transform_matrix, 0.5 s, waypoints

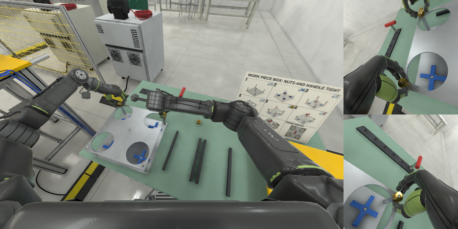R 486 44 107, -1 1 -100, 96 -28 -1, 28, tips 15 26 124, 23 68 125, 6 68 125, -10 40 65, -21 39 59. L 564 306 106, 1 -1 -100, -40 92 -1, 23, tips 16 -28 123, 24 -64 125, 5 -67 125, -10 -40 60, -21 -40 55. Base. Head 0 52. Camera 99 3 592, 62 0 -79, 0 -100 0
right matrix: 0.281 0.960 -0.012 0.486 0.960 -0.281 0.008 0.044 0.005 -0.014 -1.000 0.107; gripper: 0.028; thumb: 0.015 0.026 0.124; index: 0.023 0.068 0.125; middle: 0.006 0.068 0.125; ring: -0.010 0.040 0.065; little: -0.021 0.039 0.059
left matrix: -0.916 -0.401 0.015 0.564 -0.401 0.916 -0.008 0.306 -0.011 -0.013 -1.000 0.106; gripper: 0.023; thumb: 0.016 -0.028 0.123; index: 0.024 -0.064 0.125; middle: 0.005 -0.067 0.125; ring: -0.010 -0.040 0.060; little: -0.021 -0.040 0.055
base: 0.000 0.000 0.000
head: -0.001 0.902

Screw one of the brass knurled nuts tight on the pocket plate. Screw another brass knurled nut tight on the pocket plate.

right matrix: -0.386 0.922 -0.013 0.486 0.922 0.386 0.003 0.042 0.008 -0.011 -1.000 0.107; thumb: 0.015 0.025 0.124; middle: 0.007 0.069 0.125; ring: -0.010 0.040 0.066; little: -0.021 0.039 0.060
left matrix: -0.535 -0.845 0.005 0.564 -0.845 0.535 -0.011 0.304 0.007 -0.010 -1.000 0.106; gripper: 0.020; thumb: 0.016 -0.030 0.123; little: -0.021 -0.039 0.055
